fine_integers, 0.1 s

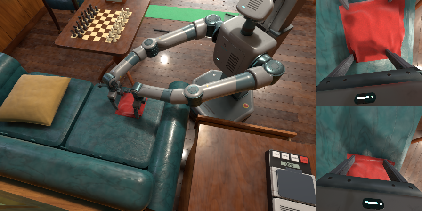R 819 -285 484, 1 0 -100, -71 -71 0, 110. L 719 -155 465, 6 -7 -100, -71 -71 1, 126. Camera 885 471 1604, -22 -44 -87, -85 52 -5
81946,-28461,48366,-29013,12050,-132,11003,71858,-15514,46514,28589,-11882,1278,12576

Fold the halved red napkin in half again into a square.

79685,-30269,48911,-28982,12051,-55,9991,71833,-15437,46275,28573,-11856,1238,12580
